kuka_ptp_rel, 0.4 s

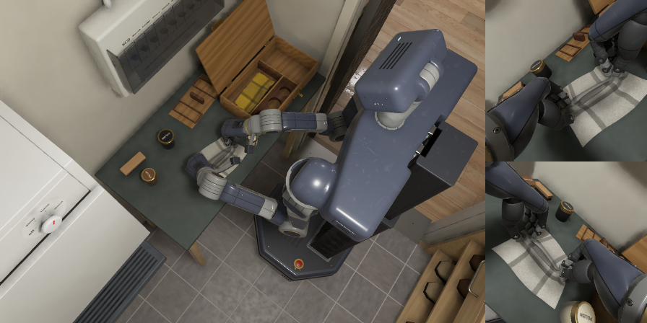R joints -44 17 -6 98 -15 -78 36, 408 110 882, 1 13 -99, 97 25 4, 0, tips 14 40 126, 21 51 126, 4 51 126, -12 47 122, -28 49 109. L joints 86 1 -64 112 30 -84 -29, 418 233 867, -1 -16 -99, -97 25 -3, 21, tips 15 -27 125, 21 -62 126, 4 -63 126, -13 -63 122, -28 -66 109. Torso joints 611. Base. Camera 66 541 2120, 20 -30 -93, -79 -61 3

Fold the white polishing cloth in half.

L: GRIP(1.1)
L: SET_thumb({thumb_x 0.1, thumb_y -5.8, thumb_z -0.7})
L: SET_index({index_x 0.0, index_y 8.2, index_z -0.1})
L: SET_middle({middle_x 0.0, middle_y 7.4, middle_z 0.0})
L: SET_ring({ring_x 0.0, ring_y 7.7, ring_z 0.2})
L: SET_little({little_x -0.2, little_y 6.5, little_z 0.0})
